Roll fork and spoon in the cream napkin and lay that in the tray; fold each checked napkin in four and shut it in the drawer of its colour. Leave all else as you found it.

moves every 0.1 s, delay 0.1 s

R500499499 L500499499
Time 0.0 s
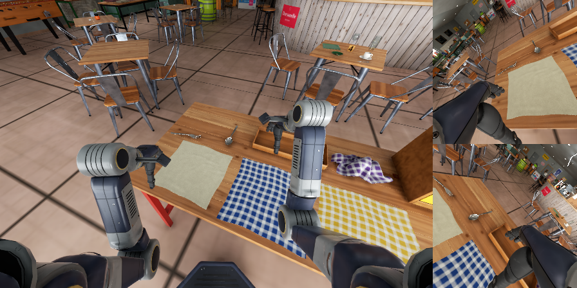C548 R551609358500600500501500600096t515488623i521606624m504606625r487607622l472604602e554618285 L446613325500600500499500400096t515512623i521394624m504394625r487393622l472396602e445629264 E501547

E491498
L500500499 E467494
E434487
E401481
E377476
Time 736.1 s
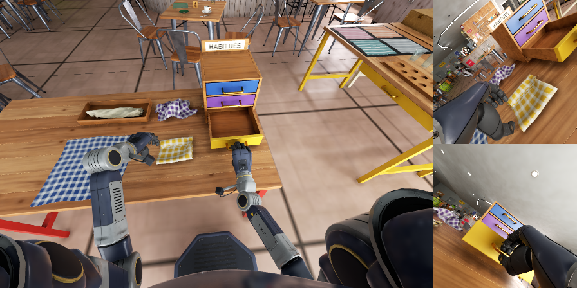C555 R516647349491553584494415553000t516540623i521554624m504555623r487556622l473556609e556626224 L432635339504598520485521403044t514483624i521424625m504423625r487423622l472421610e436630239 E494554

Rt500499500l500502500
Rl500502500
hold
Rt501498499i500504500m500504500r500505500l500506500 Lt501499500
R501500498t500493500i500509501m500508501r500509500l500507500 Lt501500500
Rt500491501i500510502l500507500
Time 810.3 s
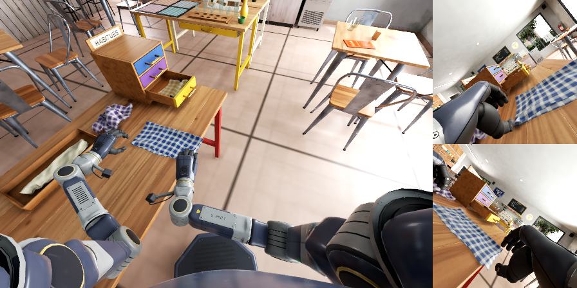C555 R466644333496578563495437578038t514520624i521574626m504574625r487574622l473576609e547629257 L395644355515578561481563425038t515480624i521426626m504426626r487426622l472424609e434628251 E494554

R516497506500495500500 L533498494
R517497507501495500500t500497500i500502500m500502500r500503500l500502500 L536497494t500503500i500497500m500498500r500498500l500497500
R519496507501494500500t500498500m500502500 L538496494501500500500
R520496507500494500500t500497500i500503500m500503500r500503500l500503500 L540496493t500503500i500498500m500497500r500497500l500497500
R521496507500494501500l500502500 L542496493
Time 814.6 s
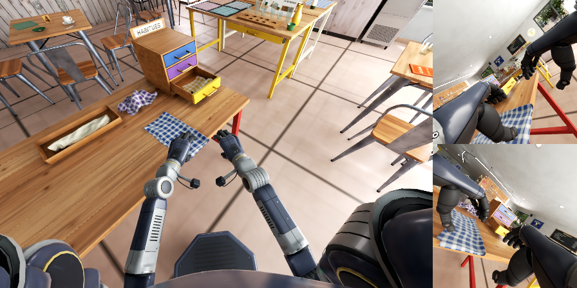C555 R500639349472577558466436569064t515507624i521587626m504587625r487587622l473589609e559628233 L470638346515576563482564426065t515493624i521414626m504413626r487412622l472411609e450627219 E494554

B510431579
B510430580
B509430580
B509431580
B509432578
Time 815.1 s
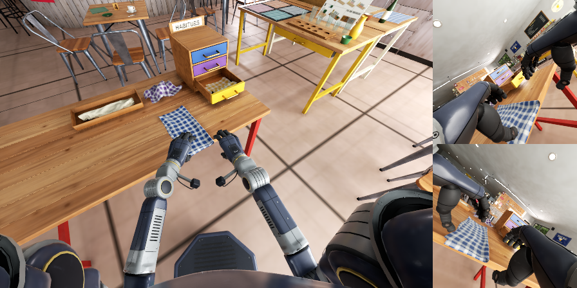C555 R500639349472577558466436569064t515507624i521587626m504587625r487587622l473589609e559628233 L469638346515576563482564426065t515493624i521414626m504413626r487412622l472411609e450627219 E494554

B509435575
B508438572
B508442567
B506446561
B505452555
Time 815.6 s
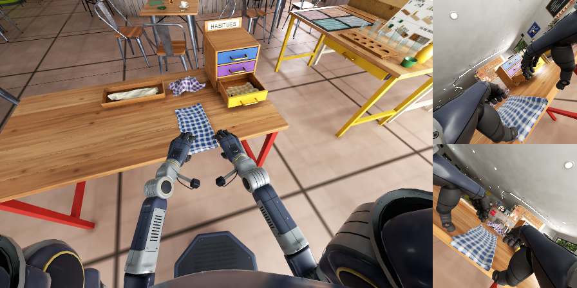C555 R500639348472577557467436569064t515507624i521587626m504587625r487587622l473589609e558627233 L469638345515577563482564426065t515493624i521414626m504413626r487412622l472411609e450627218 E494554

B504458548
B504465540
B503472532
B502479524
R498499499 B501487515
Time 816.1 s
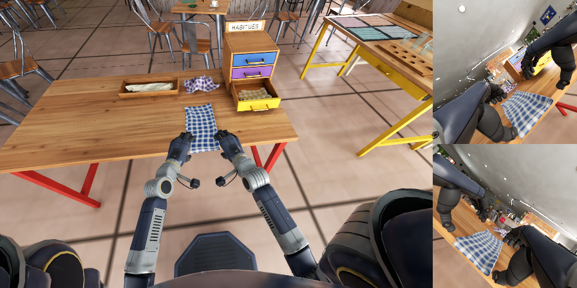C555 R500639348472577557467436569064t515507624i521587626m504587625r487587622l473589609e558627233 L469638345515577562482564426065t515493624i521414626m504413626r487412622l472411609e450627218 E494554

hold
hold
hold
R499504499i500499500m500499500r500499500 L499504499501500500500t500499500m500501500r501501500l500501500 B500500500
R501509499501500501500t500501500i500501500m501500500l500499500 L500509500i500499500m500500499r501502500
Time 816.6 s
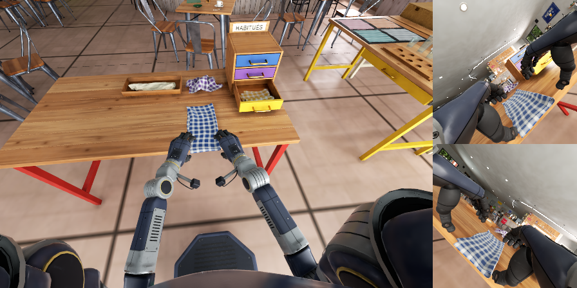C555 R500639348472577558466436569064t515507624i521587626m504587625r487587622l473589609e559627233 L470639345515576563482565426065t515493624i521414626m504413626r487413622l472411609e451627218 E494554

R502512499502500501500t501506500i500498500m500499500 L500512500502500499500t501494500i500502500m500501500
R501514499502500501500t500502500m500498500r500498500l500498500 L499514500502500499500t500498500m500502500r500502500l500501500
R499515499503500501500t500505500 L498517499502500499500t500495500
R499516499503500501500t500499500i500498500m500498500 L497517499503500499500t500501500i500502500m500502500l500502500
R500515499 L498515499503501500500i500501500r500501500
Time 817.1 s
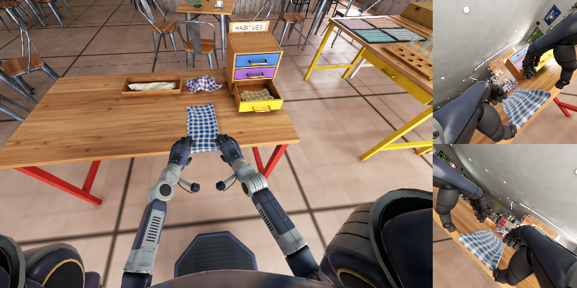C555 R500647348470574561468432566058t515512624i521585626m504585625r487585622l473587609e561627232 L469647346517573566483568429058t515489624i521416626m504415625r488415622l472413609e446627217 E494554

R501513500502500501500 L498512499502500500500
R500512500t500501500i500501500r500499500l500499500 L498512499t500499500r500501500
R500514499502500500500t500501500i500499500m500499500 L498514499502500500500t500499500i500501500m500501500
R500514500502500501500m500498500r500498500l500498500 L498515499i500502500m500502500r500502500l500501500
R500514500502500501500t500504500i500498500m500499500 L498515500503500499500t500496500
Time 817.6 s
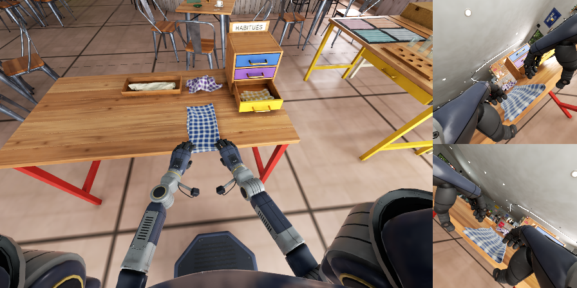C555 R500655349469571563469430564057t515511624i521583626m504583625r487584622l473585609e562627233 L468655346517572568483570431058t515489624i521417626m504417625r488416622l472414609e444627217 E494554

R500512500502500501500t500501500m500498500 L499512501t500498500m500502500
R500509501t500503500i500498500m500499500r500499500 L499508501502500500500t500496500i500501500l500501500
R499506501t500499500i500499500 L499506501t500501500
R500504503 L499505503t500501500
R500502505 L500502506
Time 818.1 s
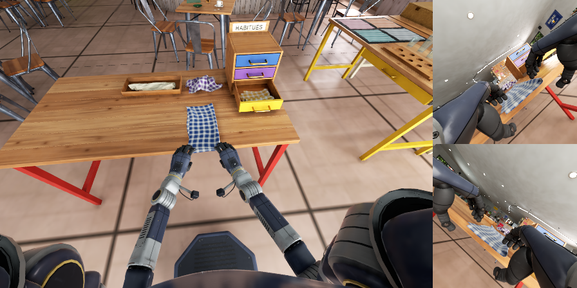C555 R500660350469570564469428563054t515513624i521581626m504582625r487582622l473584609e562627235 L467659347517569570483572433054t515487624i521418626m504418625r488417622l472416609e447628219 E494554

R499502508 L499501510
R499501512 L499501513
R498500514501500500500 L499501515
R498501514 L499500516
R499501512 L499501513
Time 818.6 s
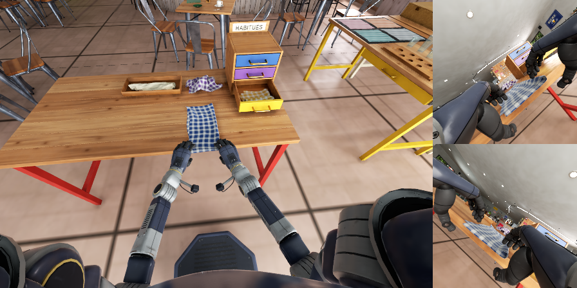C555 R499661357469569565469428562054t515512624i521581626m504582625r487582622l473584609e559629240 L467660354517570570483572433054t515488624i521418626m504418625r488417622l472416609e445629226 E494554

R500501509t500502500i500497500m500498500r500497500l499498500 L499501510t500498500i500502500m500503500r500503500l500502500
R500501506t500503500i500498500m500499500r500495500l499495500 L499501506t500495500i500503500m500502500r500504500l500504500
R499501503t501512499i500494499m500497499r500494500l500494500 L500502503t500498500i500502500m500502500r500502500l500501500
R498502502499500500500t500505500i500495500m500495500r500495500 L501503502t500496500i500505500m500505500r500505500l500504500
R498503502t500505500i500493500m500493500r500494500l500495500 L501503501t500499500i500501500m500501500r500506500l500505500
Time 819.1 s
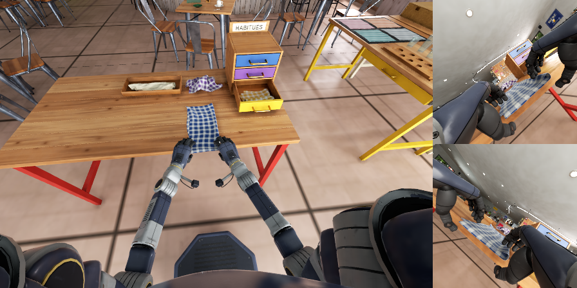C555 R499662360469570564469428563042t516520624i521576625m504579625r487576622l473579609e555629243 L466662358517570570483572433048t515484624i521422626m504422626r488421622l472419609e444630230 E494554

R498503502t499502500m500489500r500494500l500495500 L501504501499500500500t501489499i500506499m500503499l500506500
R499503501500501499500t500505500i500493500m500494500r500492500l500493500 L501504501t500496500i500506500m500505500r500505500
R499502500t500510500m500490500l500493500 L501503500t500495500m500508500r500506500l500504500
R499501500499500500500i500495500m500496500r500494500 L501502499t499498500i500504500m500504500r500506500l501505500
Rt500503500i500495500m500495500r500496499l500495500 Li500505500m500505500
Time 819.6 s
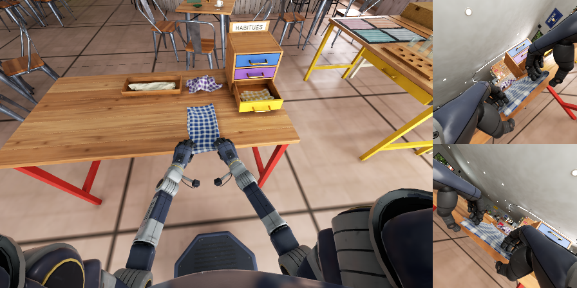C555 R498663361469571564469429563024t515528624i521568625m504568625r487567622l473569609e553630244 L467664359518570569483571432034t515477624i521429626m504429625r488431622l472427609e444630231 E494554

Rt500503500i500495500m500495500r500496499l500496500 Lt500497500i500506500m500505500r500504500l500505500
Rt500504499i500496499m500498499r500496500l500495500 Lt500497500m500505500
R500502498500500500500t499500500i500496499m500497499r500499500l500498500 L500500499t500497500i500507499m500506499r500504500l500505500
R500502498501500500500t500501499i500496499r500496500l500495500 L500500497500500500500t500497500i500506499m500506499
R501502498501500500500t501509497i500492498m500495499 L500500496501500500500t500496500i500507499m500506499r500503500l500504500
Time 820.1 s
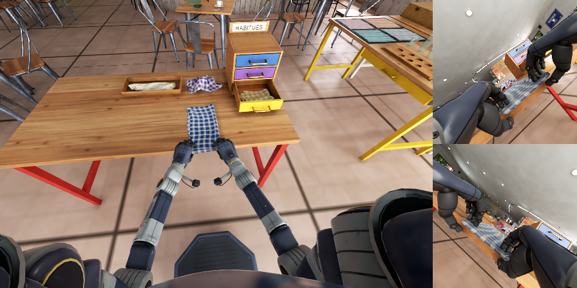C555 R498663361469570564470428563020t515531624i521565625m504566625r487562622l473564609e553630244 L467663359518570570483572433025t515473624i521434626m504433626r488436622l472434609e444630231 E494554

R501501497501500500500t500502501i500496500m500495500r500499500l500499500 L500500496m500506500
R501502497501500500500t500506499i500495499m500498499r500499500 L501500497501500499500t500496500i500506500m500506500r500503500l500503500
R501502497502500501500t501515495i499489497m500495498r500498500l500499500 L501500497502500499500
R500501497t503527488i499482494m501490496r500497500l500497500 L501500497t500496500i500505500m500506499r500504500l500503500
R500500497501500500500t503522490 L501499498502500500500t500496500
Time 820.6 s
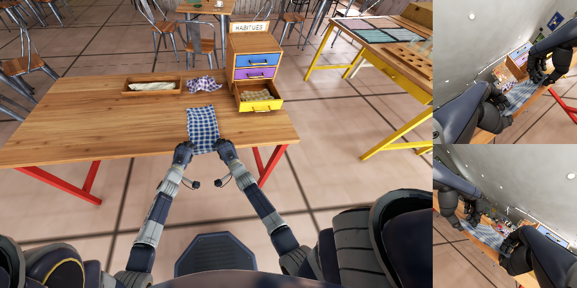C555 R498662361467567567471426560000t516546620i521561625m504561624r487559622l473561609e554630243 L468662358518567572484574435014t515468624i521439626m504439626r488440622l472438609e444630230 E494554

R501500497501500500500r500498500l500498500 L500499498i500505499m500505499r500503500l500503500
R501499498502500501500t502514493i499484494r500498500l500498500 L500499498502500499500t500496500
R500499498m500493498 L501498498t500496499i500505499r500506500l500506500
R500499498501500500500t502515493r500498500 L501498498501500500500t501484494i499511496m501505497l500506500
R500498498501500500500i499484494l500499500 L501498499501500500500t503475489i499516494m501508497r500506499l500506500
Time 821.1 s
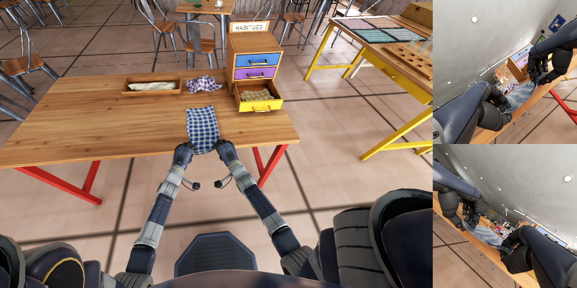C555 R498662360467565568471424558000t516548619i522560625m504559624r487556622l473558609e555629243 L468661357519565574484576437002t516461623i521444625m504444625r488447622l472444610e444630229 E494554

Ri499483494m500493497l500499500 L500499499t503474488i499517493m501508497
Rt502516492m500492497r500499500 Lt503477489
Rr500499500l500499500 Lt502477489i498518493m500507497
Rl500499500 Lr500501500l501501500
Ri497483493r500499500 Lt502476488r500502500l501502500
Rl500499500 Li496519492m500508497
Rt502517492
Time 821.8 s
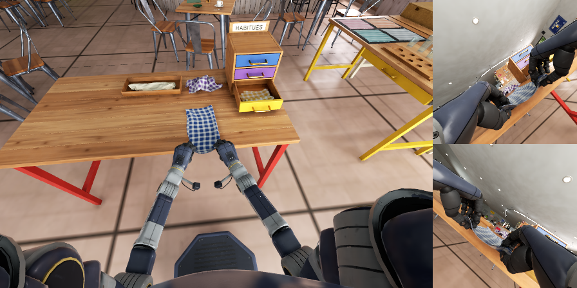C555 R497661360467565569471424558000t516547620i521560625m504559625r487554622l473556609e555629243 L468660357519564575484577438000t517458622i523444626m504446624r488451621l473449610e444630229 E494554

hold
Ri500482493m501492497 Lt504476488i503520492
Rr500499500 Lr500501500l500501500
Rt503517491l500499500
Rm500491496 Lt503476488
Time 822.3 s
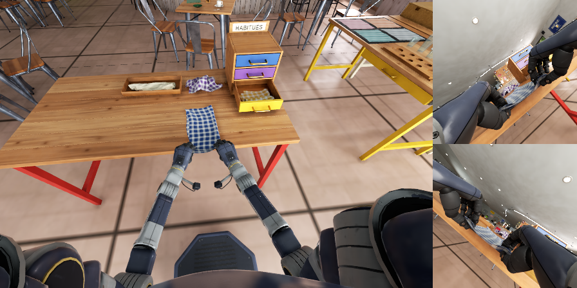C555 R498661360467565569471424558000t517548620i522560626m505559625r487553622l473555609e555629243 L468661357519564574484577438000t516457622i519444626m504447625r488452621l473450610e444630229 E494554

Lm501507496
hold
Li501521491
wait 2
R499498499 L500499499
R499495498 L500497498
R500492498 L500494498
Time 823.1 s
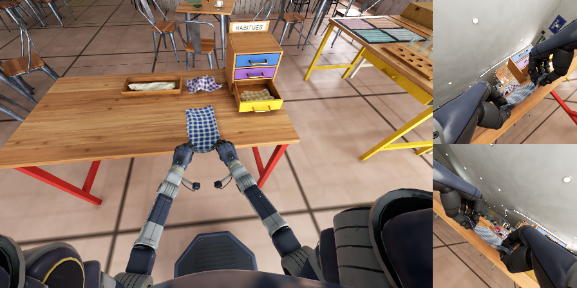C555 R497661360467565569471424558000t517548620i522560626m504559625r487553622l473555609e555629243 L468660357519564574484577438000t517457622i519444626m504447624r488452621l473451610e445629229 E494554

R501491498 L500491498
R500492498 L500491498
R500493498 L500493499
R500495499 L500495499
hold
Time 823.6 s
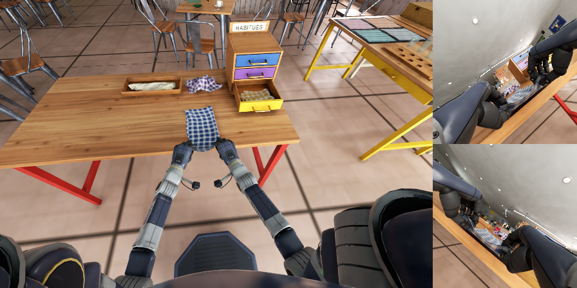C555 R497657359467565569471424558000t517548620i522560626m504559625r487553622l473555609e557629242 L468657357519564574484576438000t516457622i519444626m504448624r488452621l473451610e445629228 E494554

hold
hold
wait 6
Re504500502
hold
Re508499504
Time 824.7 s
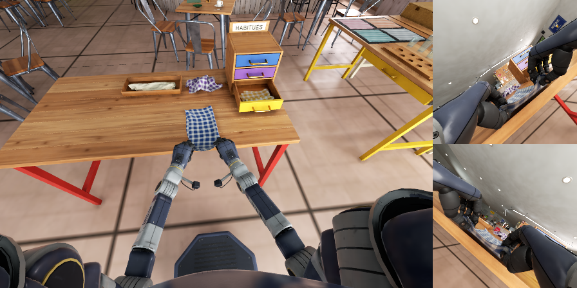C555 R497657359467565569471424558000t517548620i522560626m504559625r487553622l473555609e558629243 L468656357519564574484577438000t516457622i519444626m504448624r488452621l473451610e445629228 E494554

R501499499
Rt502518491e509499505
Re510499506
Re510498506
Re509498506
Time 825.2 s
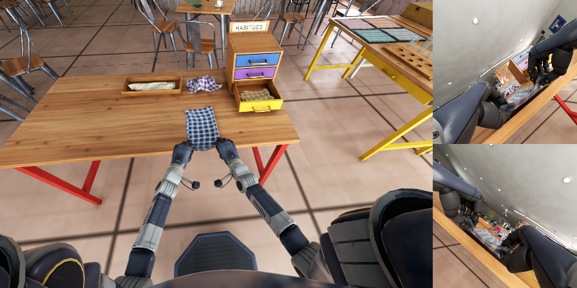C555 R497657360467565569471424558000t516548620i522560626m504559625r487553622l473555609e563628245 L468656357519564574484577438000t516457622i519444626m504448624r488452621l473451610e445629228 E494554

Re510498507
Ri498481493e511498508
Re511498508
R500494500r500499500 L500494501
R500487502m501490496 L499487503
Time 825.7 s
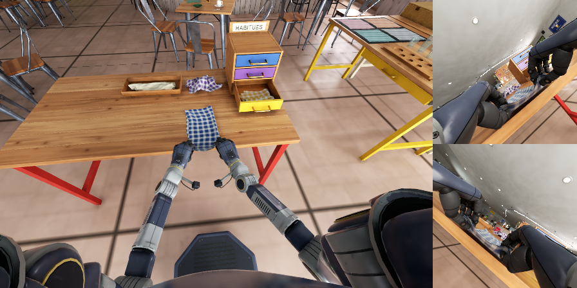C555 R497656360467565569471424558000t517547620i523559626m504559625r487553622l473555609e568627249 L468656357519564574484576438000t516457622i519444626m504448624r488452621l473451610e445629228 E494554

R499482504499500500500l500499500 L500482505499500500500
R499478505 L500479505
R500478505499500499500 L499478506499500500500
R500478505t502519490 L499478506
R499478505499500500500 L500478505499500500500
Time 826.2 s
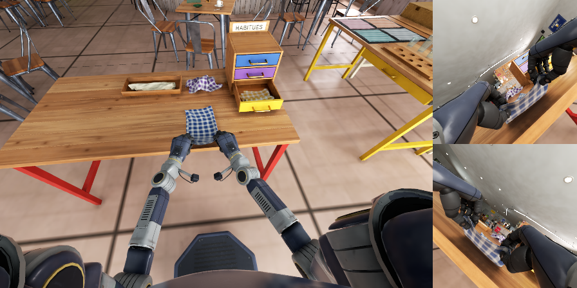C555 R497645363467566568471425559000t517547621i523559626m505559626r487552622l473554609e561629246 L467645360519566573484575436000t516457622i519444626m504448624r488452621l473451610e444630230 E494554

R499478504 L500477505
R499478504499501500500e469502494 L499476505
R499476504e455501492 L499475505499500501500
R499473505500500500500e451499496 L499474505
R499472506e454496502 L498473506
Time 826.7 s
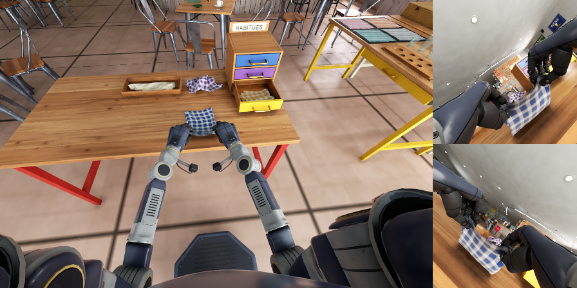C555 R497633366468567566471426561000t517547621i523559626m505559626r487552622l473554609e542630243 L467632363518567572483574435000t516457622i519444626m504448624r488452621l473451610e443630234 E494554

R499471507500500499500e457494506 L499472506
R499470506 L500472506499500500500
R501470506 L500471506
R500471506 L500471505
R500471505499500500500 L500471504
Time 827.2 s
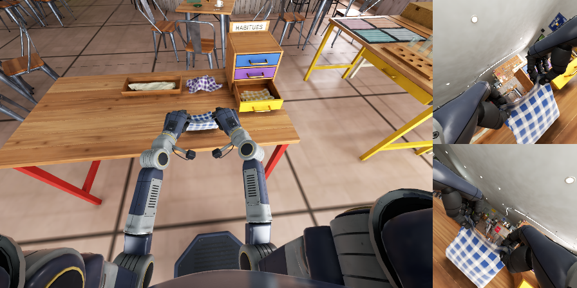C555 R496617370468568566470427561000t517547621i523559626m505559626r487552622l473554609e523625248 L467617367518568571483574434000t516457622i519444626m504447624r488452621l473451610e443630242 E494554

R500472503 L501471503
R500473501e476488511 L501472501
R500473499 L500473499
R500472498 L500474498
R500473497 L501473497
